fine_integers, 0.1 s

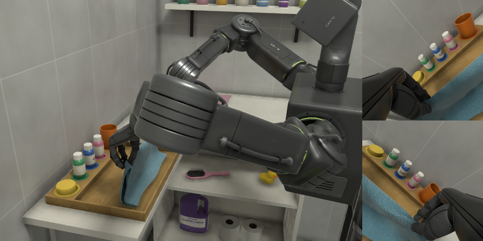R 520 -33 119, -1 0 -100, 99 14 -1, 0, tips 16 28 105, 19 43 106, 3 39 104, -11 38 102, -23 40 92. L 491 174 119, 0 0 -100, -99 -14 1, 1, tips 10 -29 105, 18 -42 105, 4 -43 106, -11 -39 102, -23 -39 92. Base. Camera 102 803 538, 33 -86 -39, -93 -37 2
52049,-3303,11916,-20561,-23706,61,44,1599,2830,10472,1918,4327,10583,302,3942,10412,-1056,3805,10203,-2346,4007,9176,49120,17396,11878,23656,-20578,-11,135,983,-2859,10484,1781,-4204,10547,392,-4304,10594,-1092,-3875,10193,-2293,-3948,9200,0,0,0

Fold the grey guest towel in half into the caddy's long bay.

54752,-2966,8948,-20577,-23740,-5,0,1386,4390,9935,1687,3264,10101,333,3877,10284,-1051,3842,10169,-2340,4004,9176,51823,17726,8901,23673,-20593,78,0,1361,-4552,9941,1665,-3267,10233,405,-3820,10365,-1082,-3837,10177,-2285,-3946,9200,-12,3,5
